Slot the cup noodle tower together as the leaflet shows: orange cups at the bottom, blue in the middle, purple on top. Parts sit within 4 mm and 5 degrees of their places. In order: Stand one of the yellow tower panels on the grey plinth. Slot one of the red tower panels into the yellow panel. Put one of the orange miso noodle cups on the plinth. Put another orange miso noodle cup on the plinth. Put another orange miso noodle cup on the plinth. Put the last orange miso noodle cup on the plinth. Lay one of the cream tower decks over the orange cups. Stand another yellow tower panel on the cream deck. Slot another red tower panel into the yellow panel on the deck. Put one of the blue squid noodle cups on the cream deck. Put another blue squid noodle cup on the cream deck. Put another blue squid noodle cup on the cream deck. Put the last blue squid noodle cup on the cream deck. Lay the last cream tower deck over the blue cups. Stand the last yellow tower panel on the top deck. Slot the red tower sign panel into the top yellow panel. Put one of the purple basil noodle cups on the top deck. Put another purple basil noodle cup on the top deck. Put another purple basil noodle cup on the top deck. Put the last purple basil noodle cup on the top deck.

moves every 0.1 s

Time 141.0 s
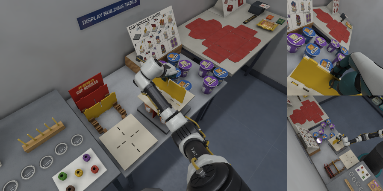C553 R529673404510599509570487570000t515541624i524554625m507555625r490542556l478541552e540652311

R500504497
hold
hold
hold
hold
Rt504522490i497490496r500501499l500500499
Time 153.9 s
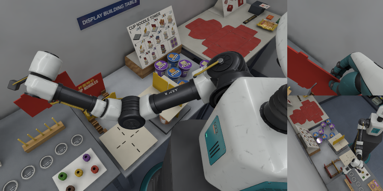C553 R403635363490599511430485570000t515539624i523553625m507553624r490543556l478542551e491635328

R501498498
R502498497
hold
hold
hold
Rt501516494m499495498 B499499500
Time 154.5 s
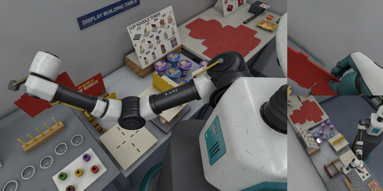C553 R403635363490599511430485570000t515539624i523553625m507553624r490543556l478542551e491635328

B494498500
B488496500
B482494500
B476491500
B470489500
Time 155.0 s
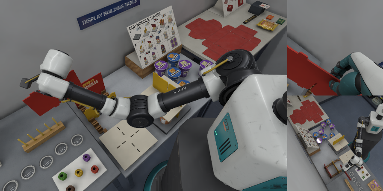C553 R413635366490599511430485570000t515539624i523553625m506553625r490543556l478542551e499636331

R502498500 B465488500
B460486500
B456484500
B451483499
B448482499
